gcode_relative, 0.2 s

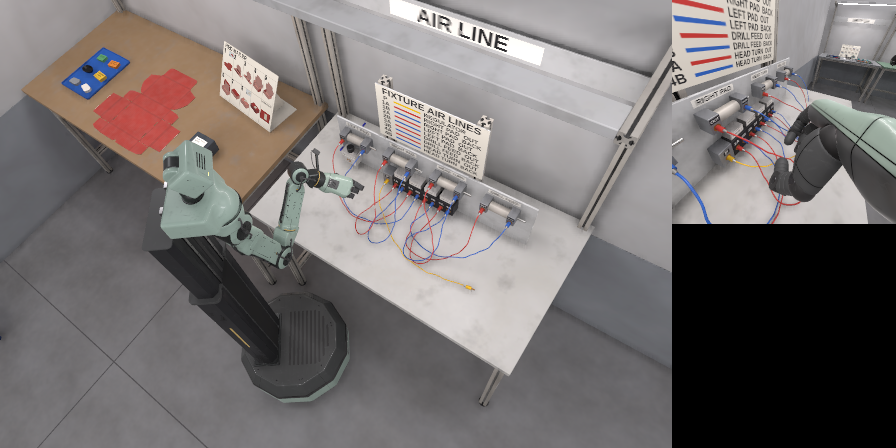R 449 330 242, 30 40 -86, 85 -52 6, 14, tips 23 33 128, 23 80 130, 8 52 89, -13 48 80. Base. Camera 609 -826 1925, -12 50 -86, 99 -2 -15

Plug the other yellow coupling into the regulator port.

G91 G1 X22.0 Y-36.3 Z-0.9 A-0.2 B0.2 C-4.1 S13.5
